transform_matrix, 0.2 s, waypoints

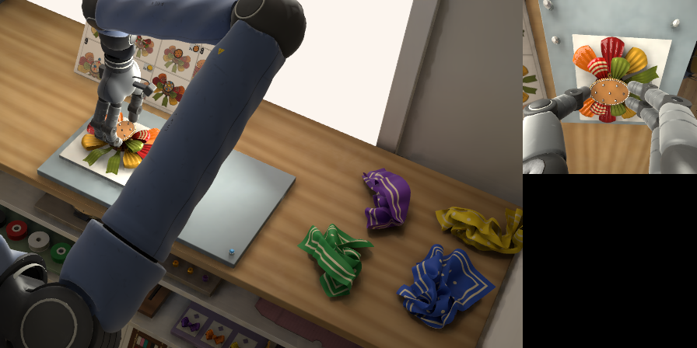R 682 91 78, -1 0 -100, -100 2 1, 61, tips 0 -44 176, 15 39 178, -15 39 178. Camera -436 -730 1416, 63 27 -73, 47 -88 8
matrix: -0.016 -1.000 -0.010 0.682 -1.000 0.016 -0.002 0.091 0.002 0.010 -1.000 0.078; gripper: 0.061; thumb: 0.000 -0.044 0.176; index: 0.015 0.039 0.178; middle: -0.015 0.039 0.178

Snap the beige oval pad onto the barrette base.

matrix: -0.016 -1.000 -0.011 0.682 -1.000 0.016 0.005 0.091 -0.005 0.011 -1.000 0.077; gripper: 0.047; thumb: 0.000 -0.040 0.176; index: 0.015 0.036 0.177; middle: -0.015 0.036 0.178
